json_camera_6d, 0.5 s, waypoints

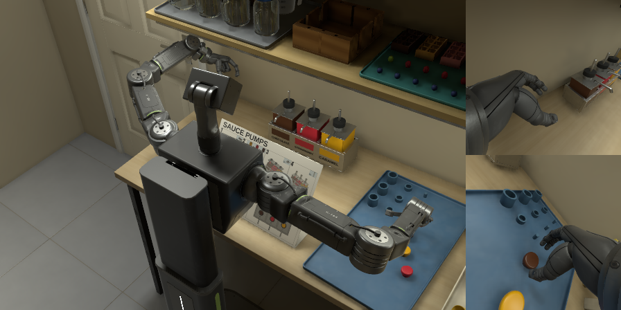R 576 232 1699, 6 74 67, 43 -62 65, 51, tips 13 8 105, 20 71 105, 5 71 106, -9 34 55, -18 33 50. L -9 -314 2094, 44 89 11, -80 44 -42, 49, tips 13 -8 104, 20 -70 106, 5 -70 106, -8 -34 55, -18 -33 50. Base. Camera 1391, -6 -75 -66
{"right": {"position": [0.576, 0.232, 1.699], "rotation": [-0.900, -0.246, 0.359, 0.431, -0.621, 0.654], "gripper": 0.051, "thumb": [0.013, 0.008, 0.105], "index": [0.020, 0.071, 0.105], "middle": [0.005, 0.071, 0.106], "ring": [-0.009, 0.034, 0.055], "little": [-0.018, 0.033, 0.050]}, "left": {"position": [-0.009, -0.314, 2.094], "rotation": [0.419, -0.097, -0.903, -0.797, 0.438, -0.417], "gripper": 0.049, "thumb": [0.013, -0.008, 0.104], "index": [0.020, -0.070, 0.106], "middle": [0.005, -0.070, 0.106], "ring": [-0.008, -0.034, 0.055], "little": [-0.018, -0.033, 0.050]}, "base": [0.000, 0.000, 0.000]}

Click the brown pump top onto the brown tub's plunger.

{"right": {"position": [0.576, 0.255, 1.720], "rotation": [-0.896, -0.250, 0.366, 0.439, -0.618, 0.652], "gripper": 0.051, "thumb": [0.013, 0.007, 0.105], "index": [0.020, 0.071, 0.105], "middle": [0.004, 0.071, 0.106], "ring": [-0.009, 0.034, 0.055], "little": [-0.018, 0.033, 0.050]}, "left": {"position": [-0.010, -0.314, 2.094], "rotation": [0.419, -0.097, -0.903, -0.796, 0.439, -0.416], "gripper": 0.049, "thumb": [0.013, -0.008, 0.105], "index": [0.020, -0.070, 0.106], "middle": [0.005, -0.070, 0.105], "ring": [-0.008, -0.034, 0.055], "little": [-0.018, -0.032, 0.050]}, "base": [0.000, 0.000, 0.000]}
